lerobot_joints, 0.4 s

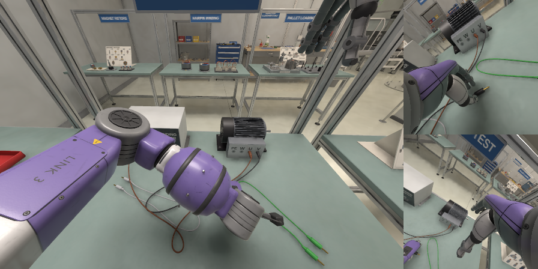R joints 13 139 40 106 118 -68 44, 442 -199 487, 0 0 -100, 100 0 0, 96, tips 15 -12 123, 21 106 124, 4 106 125, -13 107 122. L joints 105 3 -117 114 39 -86 125, 374 -93 34, 0 -5 -100, -100 -1 0, 23, tips 15 -28 124, 24 -66 125, 6 -65 125, -10 -41 66. Torso joints 471. Base. Camera 153 4 521, 78 4 -63, 5 -100 0
{"right_j1.pos": 12.7, "right_j2.pos": 138.8, "right_j3.pos": 40.0, "right_j4.pos": 105.6, "right_j5.pos": 118.5, "right_j6.pos": -67.6, "right_j7.pos": 44.1, "right_grip.pos": 100, "right_thumb_x.pos": 14.9, "right_thumb_y.pos": -12.0, "right_thumb_z.pos": 123.1, "right_index_x.pos": 21.1, "right_index_y.pos": 105.6, "right_index_z.pos": 124.2, "right_middle_x.pos": 3.9, "right_middle_y.pos": 106.3, "right_middle_z.pos": 125.3, "right_ring_x.pos": -12.5, "right_ring_y.pos": 106.7, "right_ring_z.pos": 121.6, "left_j1.pos": 104.9, "left_j2.pos": 2.6, "left_j3.pos": -116.6, "left_j4.pos": 113.8, "left_j5.pos": 38.9, "left_j6.pos": -85.5, "left_j7.pos": 125.3, "left_grip.pos": 24, "left_thumb_x.pos": 14.9, "left_thumb_y.pos": -27.7, "left_thumb_z.pos": 124.3, "left_index_x.pos": 24.1, "left_index_y.pos": -65.9, "left_index_z.pos": 125.3, "left_middle_x.pos": 6.5, "left_middle_y.pos": -65.3, "left_middle_z.pos": 124.9, "left_ring_x.pos": -9.8, "left_ring_y.pos": -40.7, "left_ring_z.pos": 65.7, "t1.pos": 470.9, "forward.pos": 0.0, "left.pos": 0.0, "turn_left.pos": 0.0}

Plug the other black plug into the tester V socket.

{"right_j1.pos": 12.8, "right_j2.pos": 138.8, "right_j3.pos": 40.1, "right_j4.pos": 105.6, "right_j5.pos": 118.5, "right_j6.pos": -67.6, "right_j7.pos": 44.0, "right_grip.pos": 100, "right_thumb_x.pos": 14.9, "right_thumb_y.pos": -12.0, "right_thumb_z.pos": 123.1, "right_index_x.pos": 21.1, "right_index_y.pos": 105.6, "right_index_z.pos": 124.3, "right_middle_x.pos": 3.9, "right_middle_y.pos": 106.3, "right_middle_z.pos": 125.3, "right_ring_x.pos": -12.6, "right_ring_y.pos": 106.7, "right_ring_z.pos": 121.6, "left_j1.pos": 100.1, "left_j2.pos": 3.3, "left_j3.pos": -116.0, "left_j4.pos": 111.7, "left_j5.pos": 34.6, "left_j6.pos": -86.3, "left_j7.pos": 123.3, "left_grip.pos": 24, "left_thumb_x.pos": 14.8, "left_thumb_y.pos": -27.5, "left_thumb_z.pos": 124.3, "left_index_x.pos": 24.8, "left_index_y.pos": -66.0, "left_index_z.pos": 125.8, "left_middle_x.pos": 6.5, "left_middle_y.pos": -65.4, "left_middle_z.pos": 124.8, "left_ring_x.pos": -9.8, "left_ring_y.pos": -40.6, "left_ring_z.pos": 65.8, "t1.pos": 470.6, "forward.pos": 0.0, "left.pos": -0.1, "turn_left.pos": 0.0}
